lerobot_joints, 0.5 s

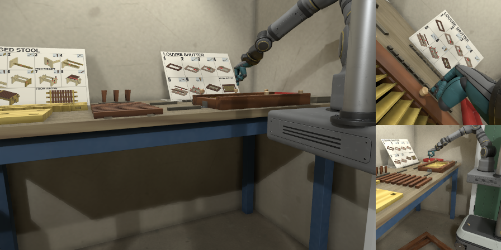R joints 43 36 54 101 -79 17 55, 615 32 888, 22 3 -98, 97 12 22, 0, tips 18 37 67, 15 39 104, 5 37 62. Torso joints 456. Base. Camera -389 582 893, 94 -29 -17, -30 -95 -2
{"j1.pos": 42.7, "j2.pos": 36.4, "j3.pos": 54.2, "j4.pos": 100.6, "j5.pos": -79.3, "j6.pos": 17.2, "j7.pos": 55.4, "grip.pos": 0, "thumb_x.pos": 17.6, "thumb_y.pos": 37.2, "thumb_z.pos": 67.5, "index_x.pos": 15.0, "index_y.pos": 38.8, "index_z.pos": 104.2, "middle_x.pos": 4.8, "middle_y.pos": 36.6, "middle_z.pos": 62.2, "t1.pos": 455.5, "forward.pos": 0.0, "left.pos": 0.0, "turn_left.pos": 0.0}

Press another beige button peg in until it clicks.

{"j1.pos": 40.0, "j2.pos": 36.1, "j3.pos": 51.9, "j4.pos": 101.0, "j5.pos": -82.3, "j6.pos": 16.6, "j7.pos": 59.9, "grip.pos": 0, "thumb_x.pos": 17.6, "thumb_y.pos": 37.0, "thumb_z.pos": 67.1, "index_x.pos": 14.7, "index_y.pos": 39.6, "index_z.pos": 104.5, "middle_x.pos": 4.8, "middle_y.pos": 36.4, "middle_z.pos": 63.0, "t1.pos": 455.6, "forward.pos": -0.1, "left.pos": 0.0, "turn_left.pos": 0.0}
